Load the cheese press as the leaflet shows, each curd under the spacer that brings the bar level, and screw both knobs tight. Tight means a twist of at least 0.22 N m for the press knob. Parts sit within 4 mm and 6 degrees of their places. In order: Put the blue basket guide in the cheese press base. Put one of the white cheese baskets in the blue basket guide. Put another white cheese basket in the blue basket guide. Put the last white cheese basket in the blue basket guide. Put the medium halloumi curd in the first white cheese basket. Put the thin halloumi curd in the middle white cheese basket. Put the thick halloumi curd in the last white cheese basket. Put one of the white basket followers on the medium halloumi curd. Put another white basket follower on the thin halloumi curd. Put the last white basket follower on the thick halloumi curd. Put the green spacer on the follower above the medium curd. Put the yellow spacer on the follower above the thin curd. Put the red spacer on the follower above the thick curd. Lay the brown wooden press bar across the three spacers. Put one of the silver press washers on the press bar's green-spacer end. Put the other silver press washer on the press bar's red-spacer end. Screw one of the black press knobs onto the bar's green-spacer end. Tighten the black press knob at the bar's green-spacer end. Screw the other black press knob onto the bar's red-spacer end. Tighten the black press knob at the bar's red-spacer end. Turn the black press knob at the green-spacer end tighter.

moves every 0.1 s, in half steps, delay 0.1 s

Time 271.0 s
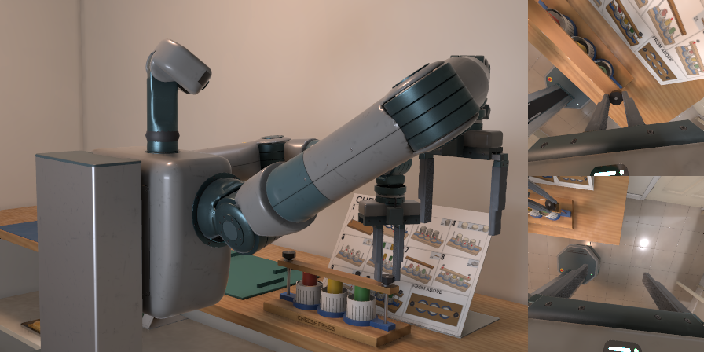C508 R589565578500600500570500429128e556507500 L570611654500600500598500520031e506549709

hold
hold
L496498501500506500500
L496498501500516500500
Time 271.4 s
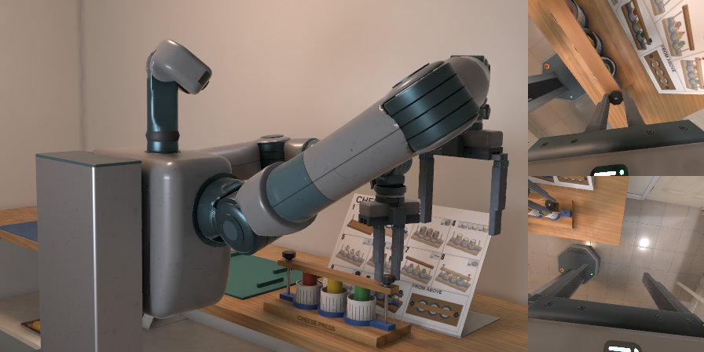C508 R589565578500600500570500429128e556507500 L570611654500600500593500537031e506548709

L496498501500524500500
L496498501500528500500
hold
hold
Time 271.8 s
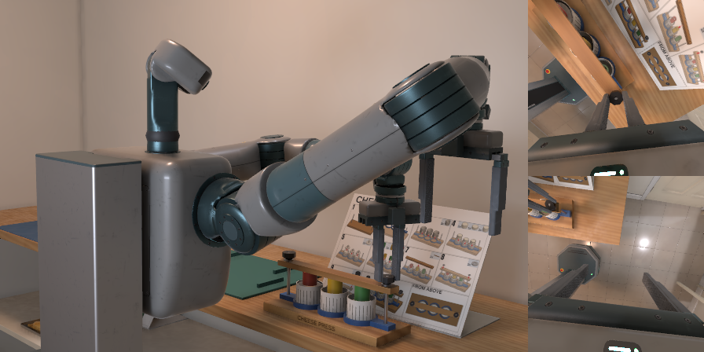C508 R589565578500600500570500429128e556507500 L570611654500600500596500528031e506548709

L496498499500506500500
hold
hold
L496498499500514500500
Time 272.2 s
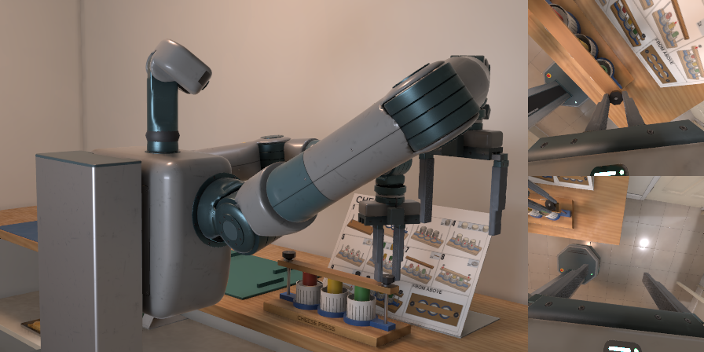C508 R589565578500600500570500429128e556507500 L570611654500600500597500524031e506549709

L496496499500526500500
L496498499500544500500
L496498499500558500500
L496498499500568500500
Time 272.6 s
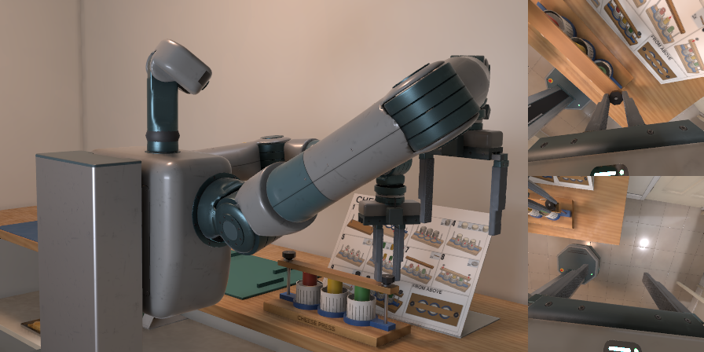C508 R589565578500600500570500429128e556507500 L570611654500600500599500513031e506549709

L496498499500572500500
L496498501500572500500
L496498501500570500500
L496498501500558500500
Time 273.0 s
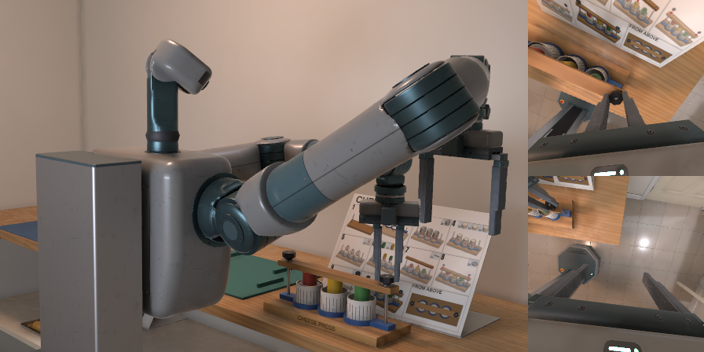C508 R589565578500600500570500429128e556507500 L570611654500600500597500476031e506549709

L496498499500544500500
L496498499500532500500
L496498499500528500500
L496498499500526500500
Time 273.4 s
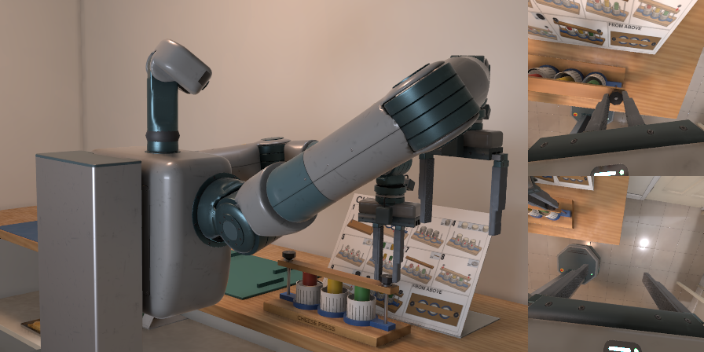C508 R589565578500600500570500429128e556507500 L570611654500600500587500450031e506550709

L496498499500526500500
L496498499500526500500
L496498499500526500500
L496498501500526500500
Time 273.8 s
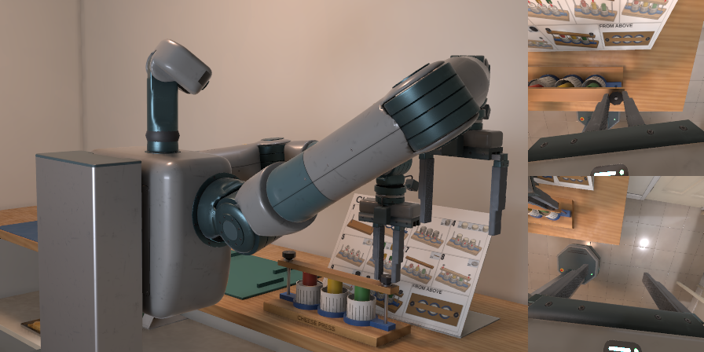C508 R589565578500600500570500429128e556507500 L570611654500600500579500439031e506550709

L496498501500526500500
L496498501500526500500
L496498501500526500500
L496498501500526500500
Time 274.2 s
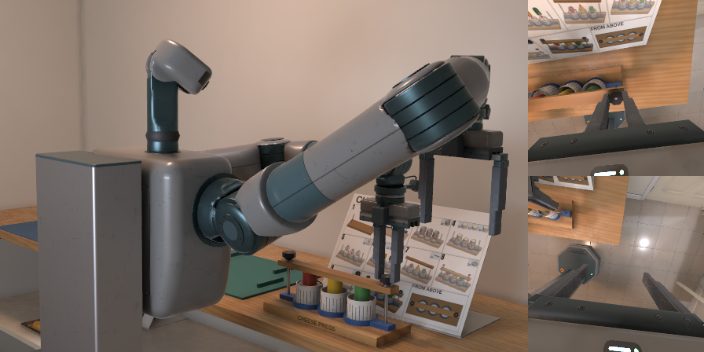C508 R589565578500600500570500429128e556507500 L570611654500600500571500429031e506550709

L496498499500526500500
L496498499500526500500
L496498499500528500500
L496498499500528500500
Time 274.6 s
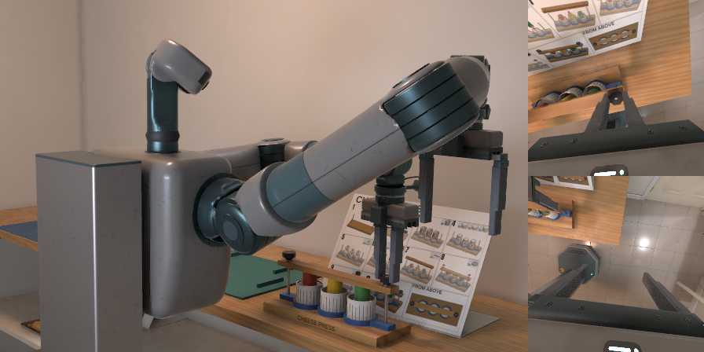C508 R589565578500600500570500429128e556507500 L570611654500600500561500421031e506550709

L496498499500526500500
hold
L496498499500500500500
hold
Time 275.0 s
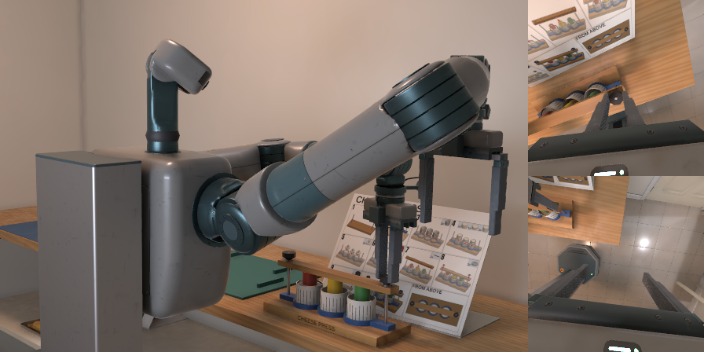C508 R589565578500600500570500429128e556507500 L570611654500600500551500414031e506550709

hold
hold
hold
L496498499500496500514
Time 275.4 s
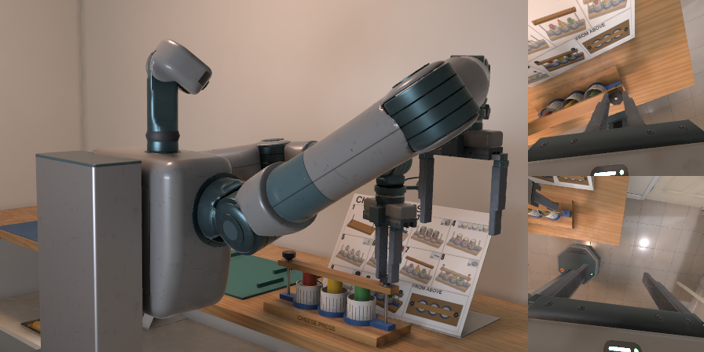C508 R589565578500600500570500429128e556507500 L570611654500600500551500414031e506550709

L496498499500498500512
hold
L498484502500498500503
L498464502500498500540
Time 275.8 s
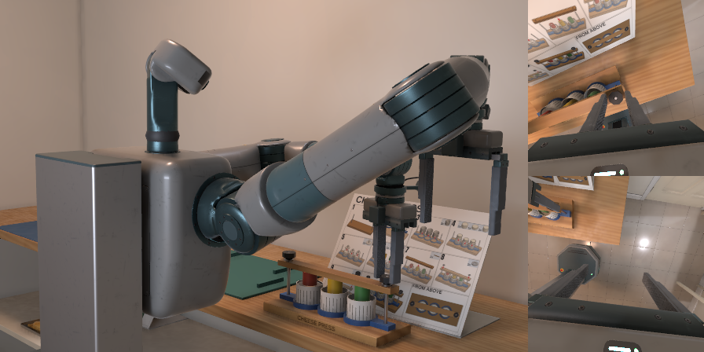C508 R589565578500600500570500429128e556507500 L570611653500600500552500415043e506550709

L495434497500500500540
L487408491500500500515
L477392481
L468388469
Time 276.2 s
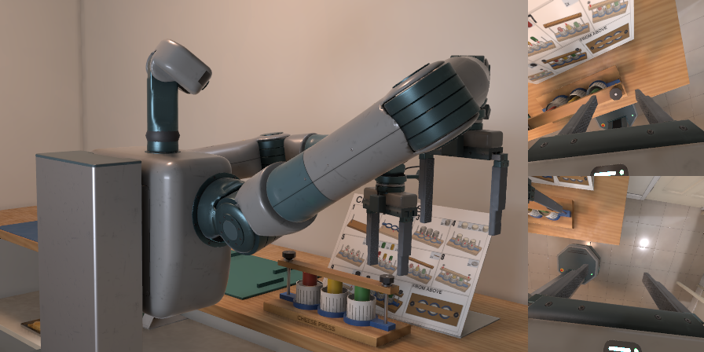C508 R589565578500600500570500429128e556507500 L570603653500600500552500415090e506545708

L462402464
L464424466
L472452476
L484474487
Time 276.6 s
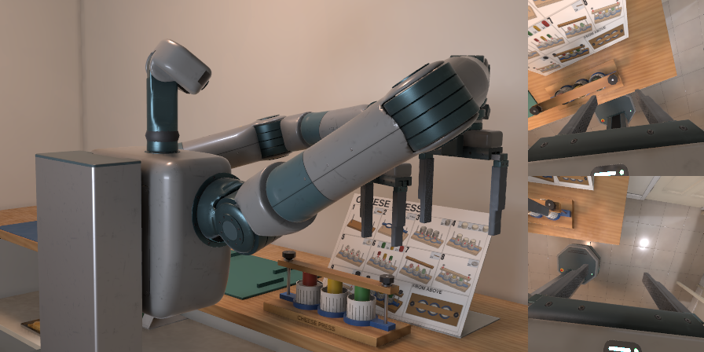C508 R589565578500600500570500429128e556507500 L565587648500600500552500415090e505535706

hold
hold
hold
hold
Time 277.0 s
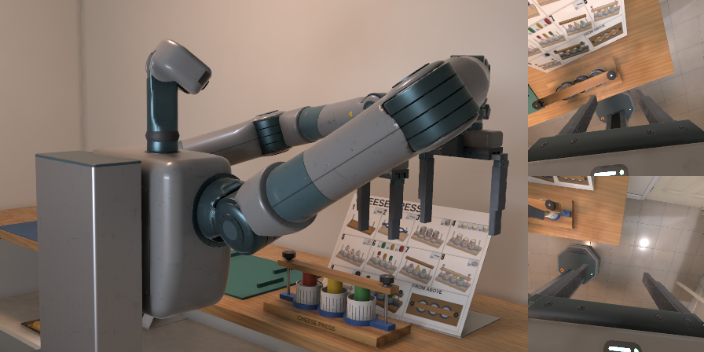C508 R589565578500600500570500429128e556507500 L563584646500600500552500415090e505534706

hold
hold
hold
hold
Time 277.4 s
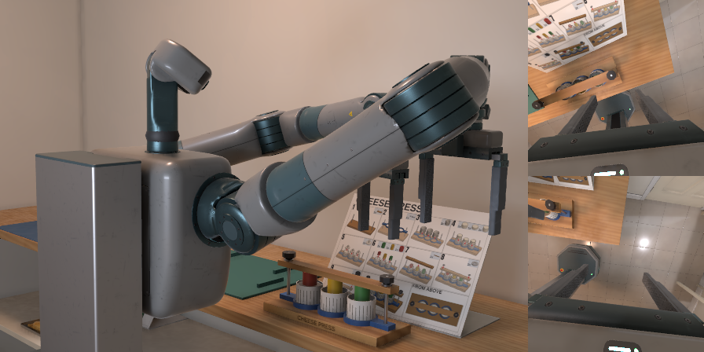C508 R589565578500600500570500429128e556507500 L563584646499600500552500415090e505534705

hold
hold
hold
hold
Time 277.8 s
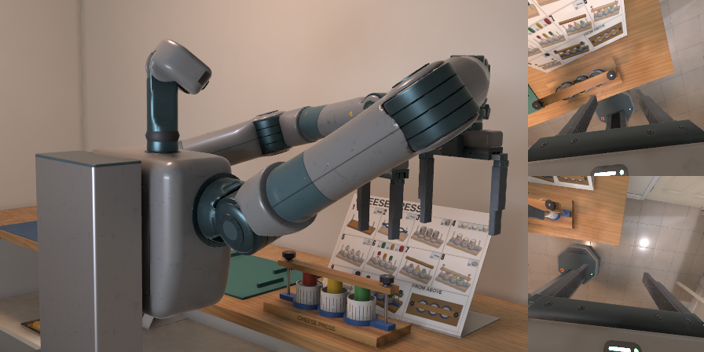C508 R589565578500600500570500429128e556507500 L563584646499600500552500415090e505534705

done
